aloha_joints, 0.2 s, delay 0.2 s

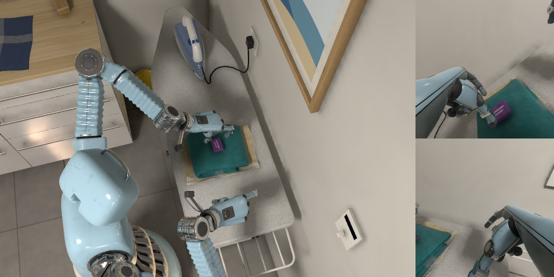R joints 61 43 -24 141 44 -101 90, 480 -12 1031, 0 50 -87, 100 0 0, 73, tips 17 23 126, 16 155 128, 7 69 82, -9 63 72, -21 60 63. L joints -22 121 36 135 61 -50 80, 488 233 997, 0 0 -100, -100 0 0, 31, tips 17 -51 128, 16 -128 127, 7 -69 81, -10 -63 72, -21 -61 63. Torso joints 311. Camera 289 -427 2337, 11 44 -89, 97 -26 -1
[-0.377, 2.120, 0.624, 2.363, 1.069, -0.873, 1.400, 0.29, 0.017, -0.051, 0.128, 0.016, -0.128, 0.127, 0.007, -0.069, 0.081, -0.010, -0.063, 0.072, -0.021, -0.061, 0.063, 1.060, 0.754, -0.422, 2.466, 0.773, -1.771, 1.563, 0.67, 0.017, 0.023, 0.126, 0.016, 0.155, 0.128, 0.007, 0.069, 0.082, -0.009, 0.063, 0.072, -0.021, 0.060, 0.063, 0.311]

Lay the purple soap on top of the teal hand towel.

[-0.195, 1.733, 0.703, 2.288, 1.322, -1.132, 0.872, 0.29, 0.017, -0.051, 0.128, 0.016, -0.128, 0.127, 0.007, -0.068, 0.081, -0.010, -0.063, 0.072, -0.020, -0.061, 0.063, 1.061, 0.754, -0.421, 2.467, 0.773, -1.772, 1.563, 0.68, 0.016, 0.023, 0.126, 0.016, 0.155, 0.128, 0.007, 0.069, 0.082, -0.010, 0.063, 0.071, -0.020, 0.060, 0.063, 0.311]
